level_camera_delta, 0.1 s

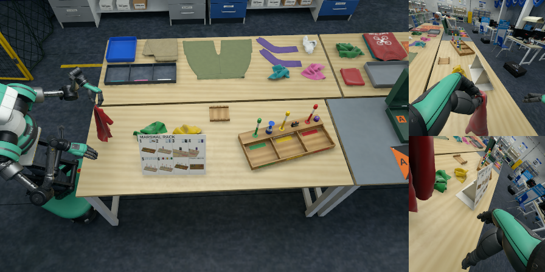R -694 1469 799, 0 100 0, 100 0 9, 96, tips 15 -12 123, 21 106 124, 4 106 125, -13 107 122, -28 104 102. L -647 1341 1067, 4 73 -69, -100 0 -6, 0, tips 14 -44 122, 20 -56 126, 3 -52 124, -12 -49 122, -28 -50 109. Base. Camera 1725, 0 84 53, 100 0 0

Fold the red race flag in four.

R500500500 L500490499497502499500t506469482i500522490m501507496r500500500l500500500
